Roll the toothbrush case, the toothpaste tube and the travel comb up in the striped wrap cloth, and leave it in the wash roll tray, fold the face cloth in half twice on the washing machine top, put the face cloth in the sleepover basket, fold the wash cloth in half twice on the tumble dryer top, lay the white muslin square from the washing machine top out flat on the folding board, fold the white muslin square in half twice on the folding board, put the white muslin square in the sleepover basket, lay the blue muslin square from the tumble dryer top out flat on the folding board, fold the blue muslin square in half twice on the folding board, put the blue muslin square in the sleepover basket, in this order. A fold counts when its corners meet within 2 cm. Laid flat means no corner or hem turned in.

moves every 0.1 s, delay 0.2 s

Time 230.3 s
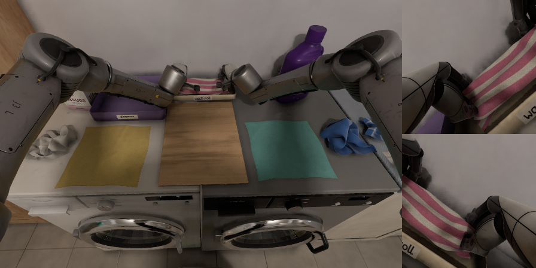C549 R526628435489592538490461592018t516534635i525567636m507568635r489568631e581547331 L478628435489591540489539408019t515468635i525433635m506432636r489432631e427549333 E500549

Rt499496500i500505500m500505500r500505500 L500498499500499501500t499503500i500495500m500495500r500495500
R500498499t500499500i500501500m500501500r500501500 Lt500501500i500498500m500497500r500498500
Rt499496500i500504500m500504500r500504500 Lt499504500i500495500m500495500r500495500
R500498499t499494500i500506500m500506500r500506500 Lt499506500i500494500m500494500r500494500
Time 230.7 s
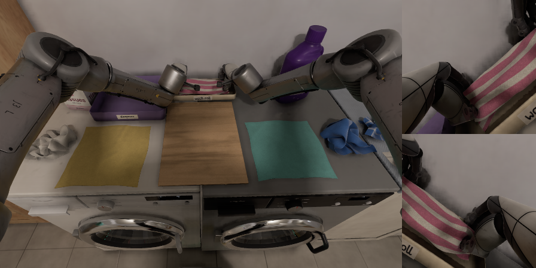C549 R526627435489592538490461592025t515530635i525571636m507572635r489572631e581547331 L478627435488591540490538408027t515471634i525428635m506428635r489427631e427549333 E500549

R500498499t499493500i500507500m500507500r500507500 Lt499505500
Rm500504500r500504500 Lt499504500
hold
Lt500501500
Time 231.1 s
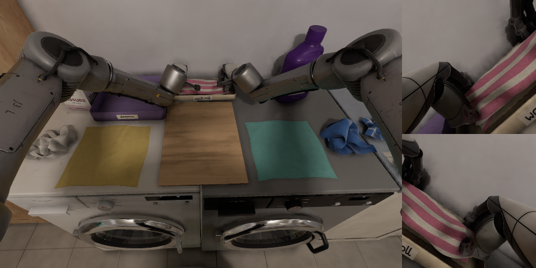C549 R526627435489592538490461592038t514524635i525578636m507578635r489579632e581547331 L478627435488591540490538408038t514476634i525422635m506422635r489421631e428549333 E500549

hold
hold
L499499498
R500498498
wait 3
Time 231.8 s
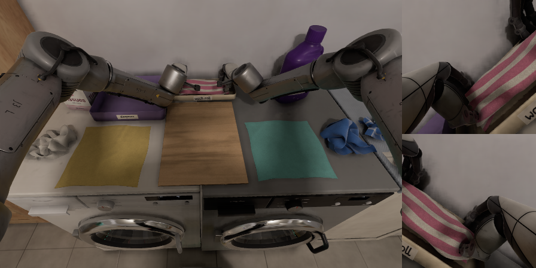C549 R526627435489592538490461592040t514523635i525579636m507579635r489579632e581547331 L477627435488591540490538408040t514478634i525422635m506422635r489421631e428549333 E500549

hold
R500485496500501500500m500501500r500501500 L498484496500501499500t500502500i500497500m500497500r500498500
R501472493500501499500 L496471493500502498500i500498500m500498500
R502468486499501498500t499496500i500504500m500504500r500504500 L495467486498501497500t499505500i500495500m500495500r500495500
R504473479497501497500t500499500i500501500m500501500r500501500 L495472480496501497500t500501500i500499500m500499500r500498500e486472496
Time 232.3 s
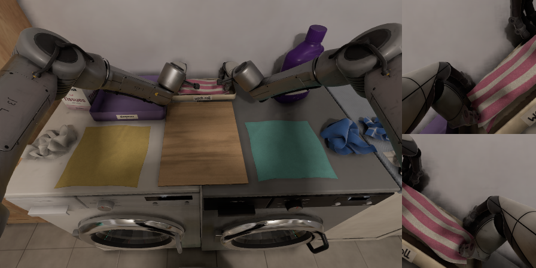C549 R526623434489592538491461592040t514523635i525579636m507579635r489580632e581545330 L477623434489591540489539408042t514479634i525420635m506420635r489420631e426547332 E500549

R505476476496502497500t499497500i500503500m500503500r500503500e507471495 L495475477495501497500t499504500i500496500m500496500r500496500e485471494
R505478474495501496500t500500499i499500500m499500500r500500499e510476493 L494477475494501497500t500501500i500499500m500499500r500499500e483473493
R505480473494501496500t499496500i500504500m500504500r500504500e509476492 L494480473494501496500t499504500i500495500m500495500r500496500e483475492
R504478473494501496500t500499500i500501500m500501500r500501500e508476492 L493479473493501496500t500501500i500499500m500499500r500499500
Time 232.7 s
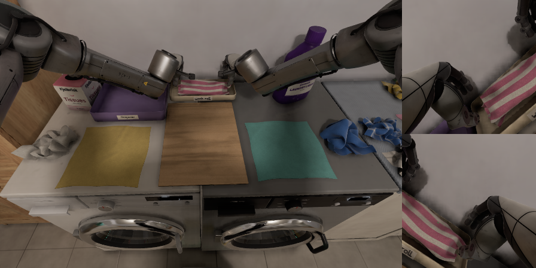C549 R528613426493593535492465593046t514520635i525582636m507582635r489582632e585530328 L475613427494593535489534407050t513482634i525417635m506416635r489416631e418535331 E500549

R504478473494501496500t499496500i500504500m500503500r500503500 L493479472493501497500t499504500i500496500m500496500r500496500
R504480474495501496500t499495500i500505500m500505500r500505500e503476492 L495480474494501497500
R503488483496501497500e502487495 L497487483496501498500
Re498497500
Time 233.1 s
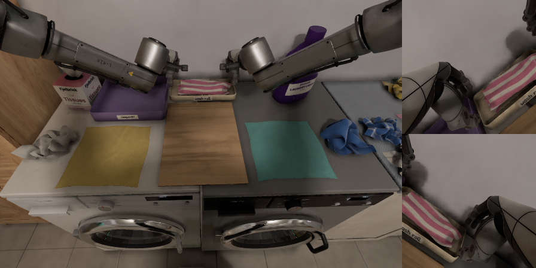C549 R530604415499596528491472596052t513517634i525585636m506585635r488585631e590519324 L473604415499596527489527404056t513485634i525413635m506413635r489413631e410523326 E500549

hold
R500500500500500500500
hold
hold
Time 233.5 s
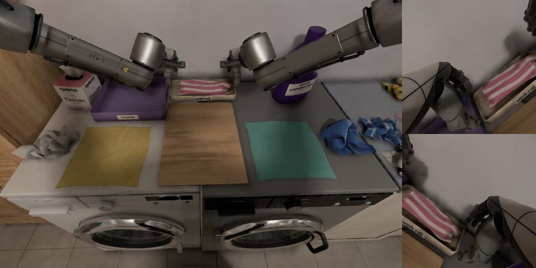C549 R531602412500597525491475596059t512513634i525588636m506589635r488589631e591515323 L472603413501597525489525404059t512487634i525412635m506411635r489411631e407519324 E500549

hold
hold
B499503500
B496512500
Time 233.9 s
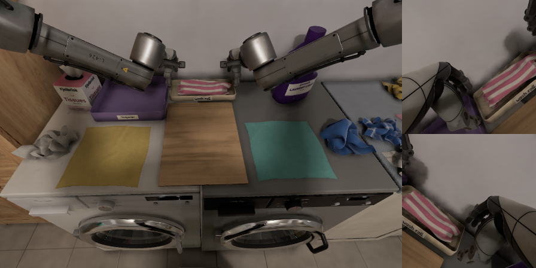C549 R531602412500597525491475596059t512513634i525588636m506589635r488589631e592515323 L472602413501597525489525404059t512487634i525412635m506411635r489411631e407519324 E500549

B491526500
B486539500
B483549500
B481555500
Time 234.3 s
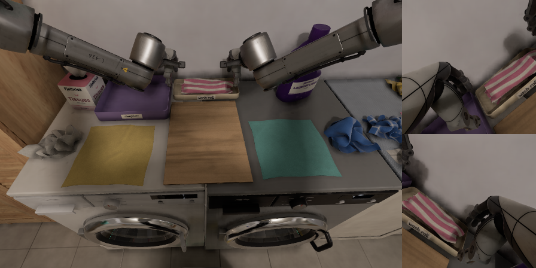C549 R530603411500597525491475596059t512513634i525588636m506589635r488589631e591515322 L471603412500597524489524404059t512487634i525412635m506411635r489411631e407519324 E500549

B480559500
B480558500
B481553499
B484545500
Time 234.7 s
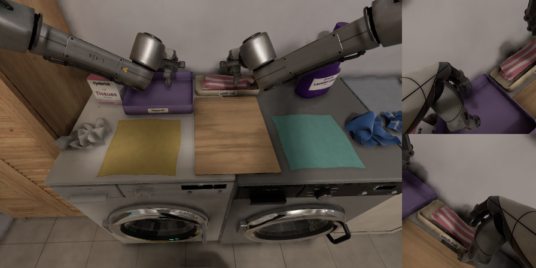C549 R531602412500597525491475596059t512513634i525588636m506589635r488589631e595515324 L472602413501597525489525404059t512487634i525412635m506411635r489411631e411519325 E500549

B488536500
B492523500
hold
hold
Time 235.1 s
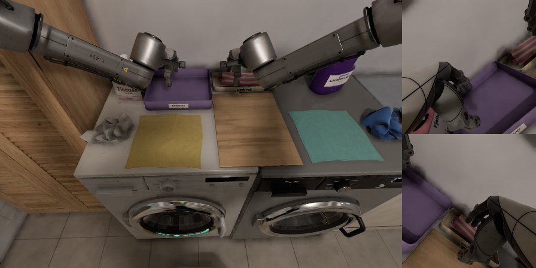C549 R531602412501597525491475596059t512513634i525588636m506589635r488589631e594516324 L473602413501597525489525404059t512487634i525412635m506411635r489411631e410519325 E500549

hold
hold
hold
hold
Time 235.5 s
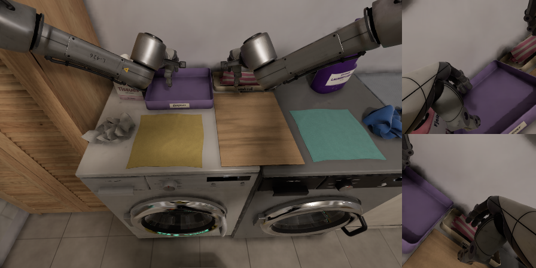C549 R531603412500597525491475596059t512513634i525588636m506589635r488589631e591516322 L472603413501597524489524404059t512487634i525412635m506411635r489411631e407519324 E500549

hold
hold
R499500497 L500499497
R490501485 L492501485
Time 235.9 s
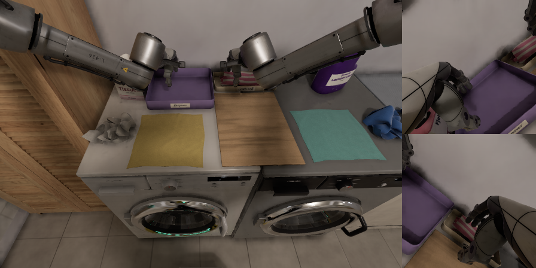C549 R531602412500597525491475596059t512513634i525588636m506589635r488589631e592515323 L472602413501597525489525404059t512487634i525412635m506411635r489411631e407519324 E500549

R479502472 L483503472
R473503466e491499503 L479503466
R472504466e486499505 L479503466
R474505467e486500505 L479504466
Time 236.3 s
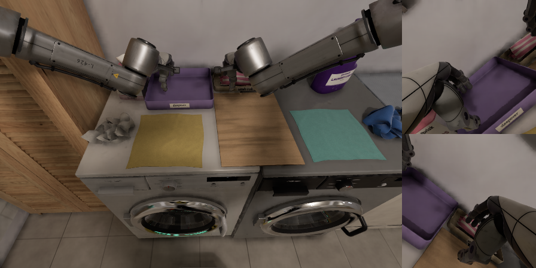C549 R525603404500597525491475596059t512513634i525588636m506589635r488589631e591515322 L468603405501597525489525404059t512487634i525412635m506411635r489411631e401519321 E500549

R475505467e485500505 L480505467
R475505467 L480505466
R475505468 L480504466e478500484
R476507468498500500500 L481505466498500500500e480498484
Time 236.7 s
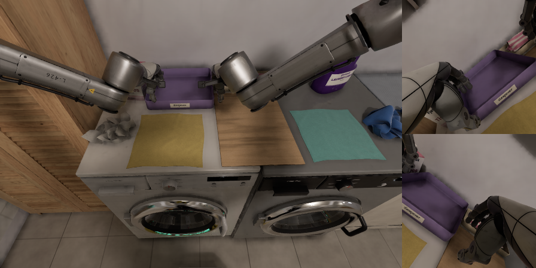C549 R514605391500597526491474596059t512513634i525588636m506589635r488589631e587514324 L459605392501597525489525404059t512487634i525412635m506411635r489411631e390519315 E500549

R476508468495500500500t500501500i500499500m500499500r500499500 L483507467495500500500t500499500i500501500m500501500r500501500e483497485
R478510468491500500500 L485510468490500501500e487494487
R479512468487499500500i500498500m500498500r500498500 L486513468487500501500t500498500i500502500m500502500e493491490
R481514468485499500500t500505500i500498500m500499500 L488514468485500500500t500495500i500502500m500501500r500501500e491497490
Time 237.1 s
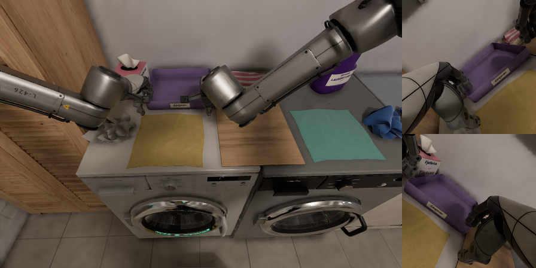C549 R503609378500598521491479597058t513514634i525588636m506588635r488589631e580515327 L452608378501598521489521403058t513486634i525412635m506412635r489412631e381519308 E500549

R482513471486499500500t500501500i500499500m500499500 L489514471486500500500t500499500i500501500e491501491
R488507481 L493508481491500501500e496500496
R496501493497500500500
hold
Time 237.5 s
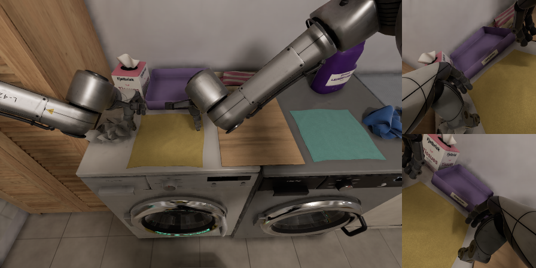C549 R495615365500600502490498600054t513516634i525586636m506587635r488587631e572513328 L446614365501600502489502401054t513484634i525414635m506413635r489413631e376518303 E500549

hold
hold
hold
R500507498 L500507498
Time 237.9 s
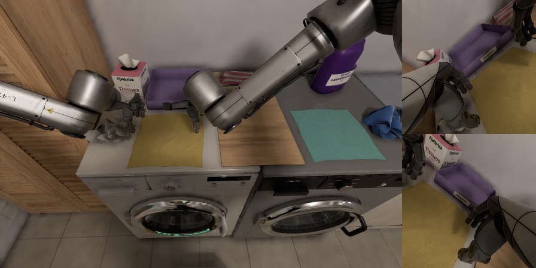C549 R495615364500600501490499600055t513515634i525586636m506587635r488587631e570513328 L446615364500600501489501401055t513484634i525414635m506413635r489413631e376518302 E500549

R501516498 L501515498
R501520499 L502520499499500500500
R501519499 L502520499
R501518497e494514504 L502519498
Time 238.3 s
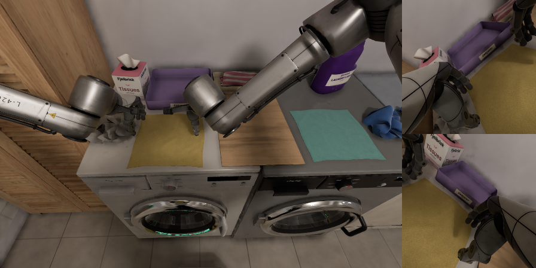C549 R495619364500600501490499600055t513515634i525586636m506587635r488587631e570516329 L446619364500600500489500401055t513484634i525414635m506413635r489413631e376520303 E500549

R501517496e494514504 L501516497
R500509498e497511503 L501510497
R501503499500500500500
hold
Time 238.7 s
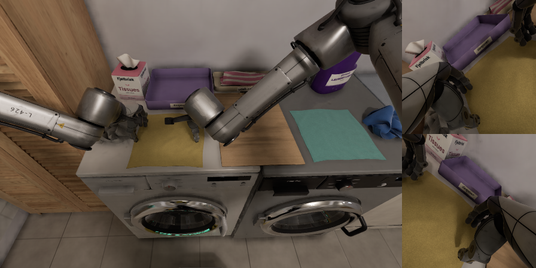C549 R495627363500600501490499600055t513515634i525586636m506587635r488587631e569522331 L446627363500600500489500401055t513484634i525414635m506413635r489413631e376526306 E500549

hold
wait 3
L501499500
hold
hold
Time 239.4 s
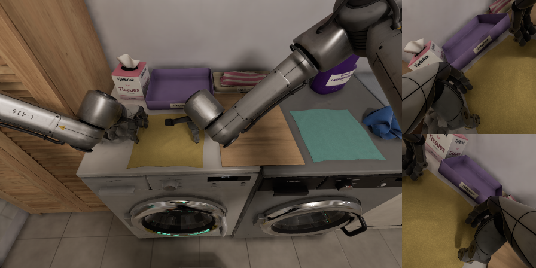C549 R495628363500600501490499600055t513515634i525586636m506587635r488587631e569524331 L446627363500600500489500401055t513484634i525414635m506413635r489413631e376527306 E500549

hold
R501503499 L501503499500499500500
R500507499 L501507499
R500509499 L501509499
R500508499 L501508499
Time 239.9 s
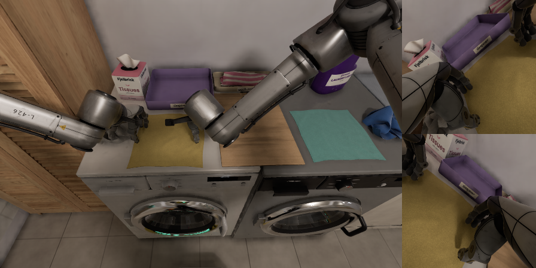C549 R495628363500600501490499600055t513515634i525586636m506587635r488587631e569524331 L446628364500600500490500401055t513484634i525414635m506413635r489413631e376528307 E500549

R501505499 L501505499
L501501499501500500500
hold
hold
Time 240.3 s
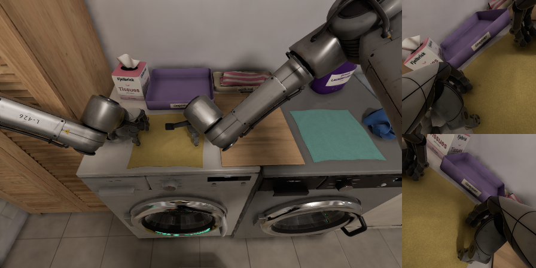C549 R494632363500600501490499600055t513515634i525586636m506587635r488587631e568527332 L447632364500600499490499400055t513484634i525414635m506413635r489413631e377531307 E500549

hold
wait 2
R502499500
hold
hold
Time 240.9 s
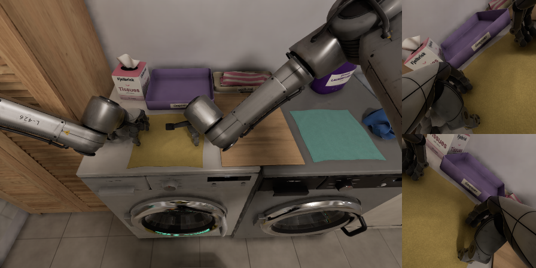C549 R494632363500600501490499600055t513515634i525586636m506587635r488587631e568527332 L446632364500600500490500400055t513484634i525414635m506413635r489413631e376531307 E500549

hold
R501501498 L501500499
R501503498 L501502499
R501504499 L501504499
R501504500 L501504499
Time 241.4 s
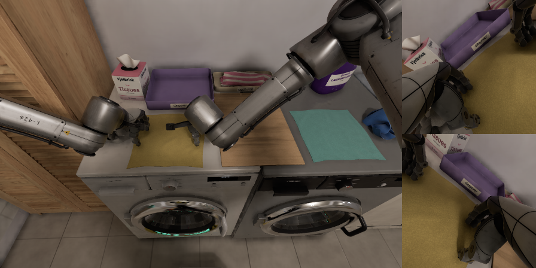C549 R495632363500600501490499600055t513515634i525586636m506587635r488587631e569528332 L446632364500600500490500400055t513484634i525414635m506413635r489413631e376531307 E500549

R501504499 L501504499
R501504499i500501500 L501504498
hold
Lt500501500
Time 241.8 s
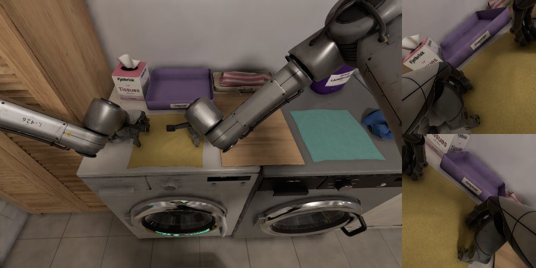C548 R495633364500600501490499600055t513515634i525586636m506587635r488587631e568529333 L446633364500600501490501400055t513485634i525414635m506413635r489413631e376533308 E500549

L501503499
hold
Li500499500m501501500
Rt500500499
hold
Lm500500501
Ri500502500m500501501 Lt500501501
R501503499500500500500
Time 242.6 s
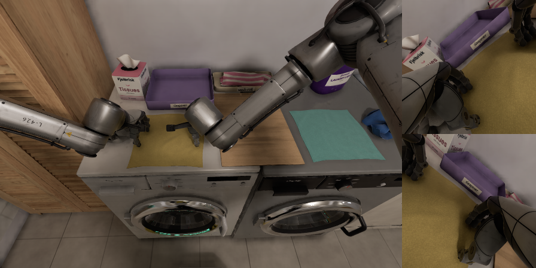C548 R494633364500600501490499600056t513514633i525586635m506586635r488587631e568529333 L446633364500600500490500401055t513485634i525414635m507414635r489413631e377533308 E500549

L501503499499500500500
R501504498501500500500t500501501 Lt500502500
Rm501502501
Ri500499500
R501503499i500499500 Lm500499501
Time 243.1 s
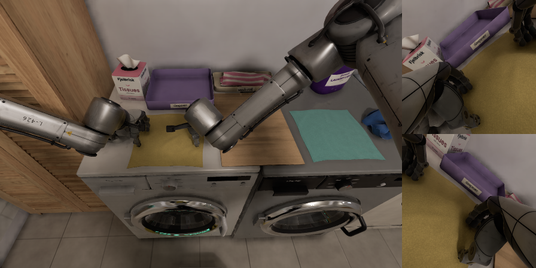C548 R494633364500600503490497599057t513514633i525587635m506586635r488587631e568530333 L446633364500600500490500401055t513485634i525413635m507414635r489413631e377533308 E500549

R501503499500500500500m500501500 Li500500501
L500502498m500498501
hold
Lt500500499i500501500
Lt500499500i500501499
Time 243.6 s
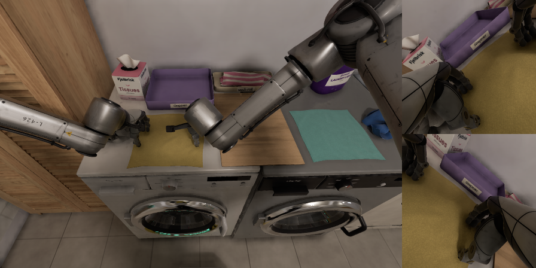C548 R494633364501600502490498599056t513515634i525587635m507587636r488587631e568529333 L446633364500600500490500401056t513486634i525413636m507414636r489413631e377533308 E500549

Rt500501500m500499500r500497500 Lt501497500i500503499m500502500r500503500
R501504498t500507500i500496500m500497500r500494500 L500503498t500492500i500504500m500503500r500506500
R501503497t501515498i500492499m500495499 L500503497t501485498i500507499m500505499r500506500
R501503496t502522497i499489499m499494499 L500503496t501479497i499511499m500507499r500505500
R501503497t501520496i499489498m499493498r500496500 L500503496t501482496i499511498m500508499r500505500
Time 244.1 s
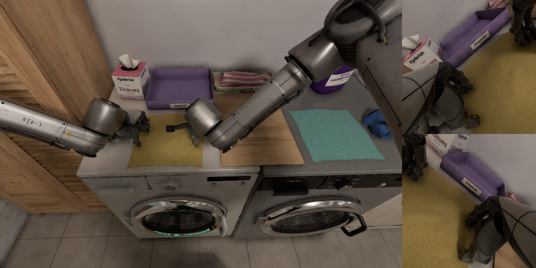C549 R494633364501600502490498599055t513516634i525586635m507586636r489584631e568529333 L446633364500600500490500401052t513484634i525416635m507415635r489415631e376533308 E500549

R502503497t500513497i499491499m500493499r500494500 L500503496t500488498i499510499m500507500r500506500
R502503496t499508498i500492499m500493499r500493500 L500503496t499493499i500508499m500507500r500507500
Rt499502500i500496500m500495500r500494500 L500502495t499499500i500504500r500506500
R502503497t499503500i500496500m500495500r500495500 Lt499500500i500503500m500504500r500506500
